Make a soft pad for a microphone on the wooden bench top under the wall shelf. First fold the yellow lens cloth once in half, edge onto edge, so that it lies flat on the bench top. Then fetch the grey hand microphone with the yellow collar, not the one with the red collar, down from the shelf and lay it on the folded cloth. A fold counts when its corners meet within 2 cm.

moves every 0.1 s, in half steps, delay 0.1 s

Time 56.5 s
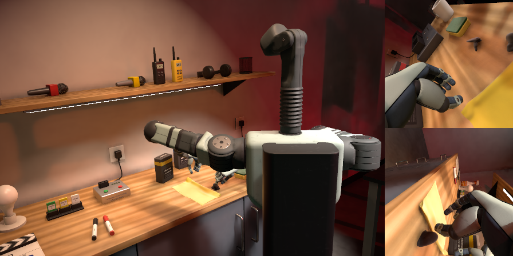C516 R524654563454583532422479441012t513522605i513557605m505537562r492534555e626598538 L495654602500600500420500439022t513478604i518444605m503443605r489443602e461579525

L493504500t500505500i500494500m500495500r500494500
L484512506t500509500i500491500m500492500r500491500
L480520511t500511500i500489500m500490500r500490500
L483524510t500512500i500489500m500489500r500489500
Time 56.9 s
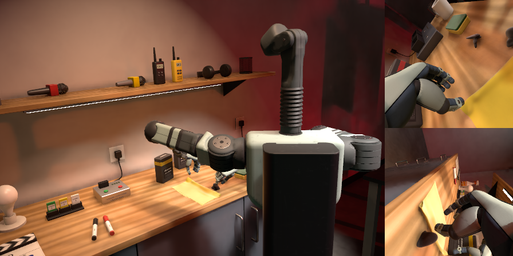C516 R524654563454583532422479441012t513522605i513557605m505537562r492534555e626598538 L493656603500600500421500439035t513484604i518437605m503437605r489436602e462580526

L489526502t500509500i500491500m500491500r500491500
L495524497
L498522496
L501522498
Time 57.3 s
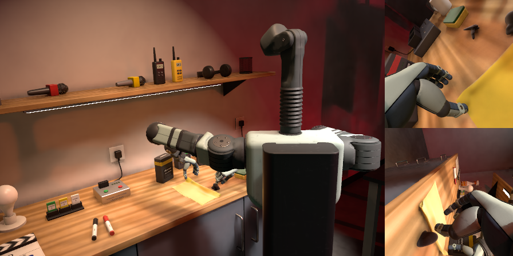C516 R524654563454583532422479441012t513522605i513557605m505537562r492534555e626598538 L490662604500600500420500439055t513494604i518426605m503427606r489426602e463582528

L509514504
L519508511
L526500515
L529498515
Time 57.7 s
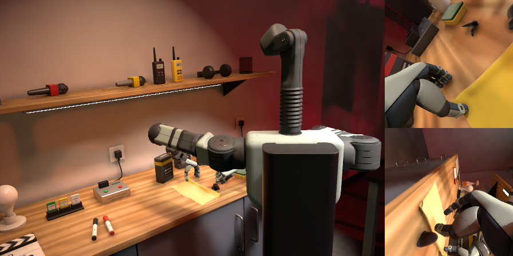C516 R524654563454583532422479441012t513522605i513557605m505537562r492534555e626598538 L493665606500600500420500439056t513495604i518426605m503427606r489426602e465583531

L529496515
L527494514
L524486512
L521476508
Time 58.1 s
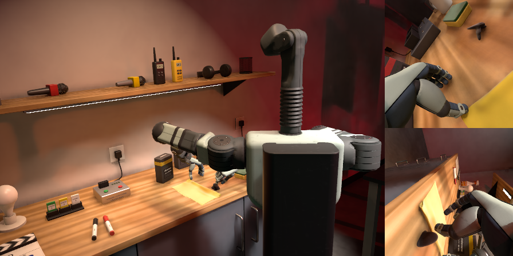C516 R524654563454583532422479441012t513522605i513557605m505537562r492534555e626598538 L498664609500600500420500439056t513495604i518426605m503427606r489426602e468583534

L520456499
L516442491
L508456491
L505482493
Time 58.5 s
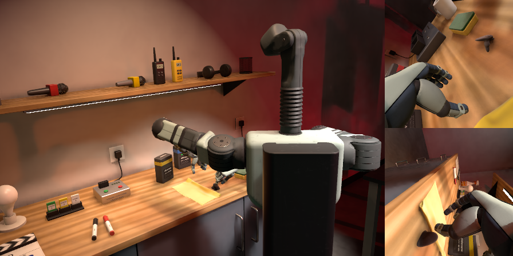C516 R524654563454583532422479441012t513522605i513557605m505537562r492534555e626598538 L501655610500600500420500439056t513495604i518426605m503427606r489426602e468579533

hold
hold
R501498498 L501496498
R502490497e496498499 L502488497e502500504
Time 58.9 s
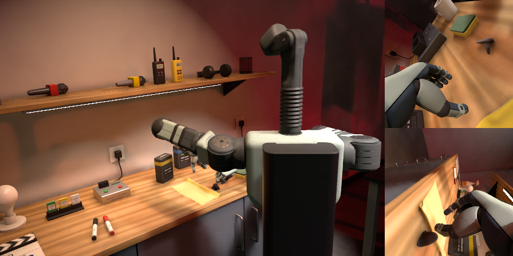C516 R524654563454583532422479441012t513522605i513557605m505537562r492534555e626598538 L502655610500600500421500439056t513495604i518426605m503427606r489426602e468578533

R502474497e496484499 L502474497e502486504
R502460497e496466499 L501460496e504466505
R501448498e496452499 L502448497e505452503
R502442497e497448501 L502442497e505450503
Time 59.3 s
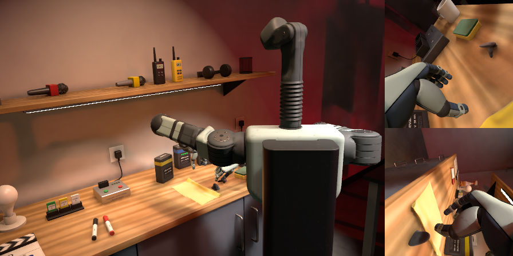C516 R524648563454583532422479441012t513522605i513557605m505537562r492534555e626594538 L501649609500600500421500439056t513495604i518426605m503427606r489426602e468575533

R502446497e497452501 L502446497e505454503
R504454498e496458499 L501452498e504460505
R501458498e496460499 L501456498e504460505
R501456498e496458499 L499456497e504460505
